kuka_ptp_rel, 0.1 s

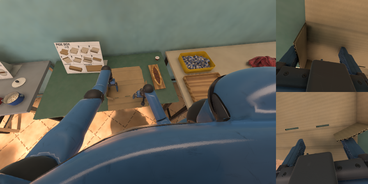R joints -6 -9 115 10 -91 19, 430 -141 36, 25 20 -95, -18 -95 -25, 94. L joints -15 48 28 0 -94 4, 588 85 19, -29 8 -95, -20 -98 -3, 94. Torso joints 692. Base. Camera 87 -19 800, 46 -15 -88, -31 -95 0

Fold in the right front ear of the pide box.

R: PTP_REL {A1 -0.51, A2 0.38, A3 -0.39, A4 -0.73, A5 -0.10, A6 0.33}
L: PTP_REL {A1 0.00, A2 -0.10, A3 0.22, A4 0.00, A5 -0.11, A6 0.00}
L: GRIP(94.0)
